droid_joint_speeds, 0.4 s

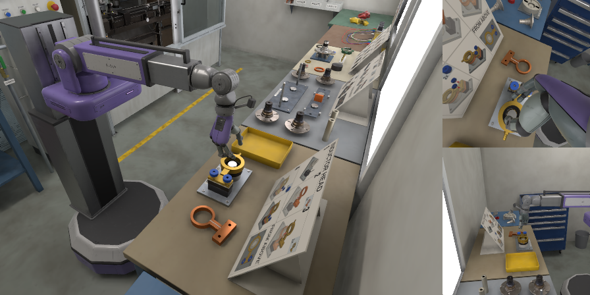R joints -3 94 132 -10 -85 108, 718 24 1029, 28 45 -85, -12 -86 -49, 39, tips 15 21 122, 23 75 123, 6 75 123, -9 31 78, -18 32 70. Torso joints 711. Camera 1012 -617 1594, -37 69 -62, 86 50 4

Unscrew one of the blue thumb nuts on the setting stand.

[-0.05, -0.16, 0.137, -0.57, -0.85, 0.63, 0.58, 0.000, 0.000, 0.000, 0.000, 0.000, 0.000, 0.000, 0.000, 0.000, 0.000, 0.000, 0.000, 0.000, 0.000, 0.000, 0.000]
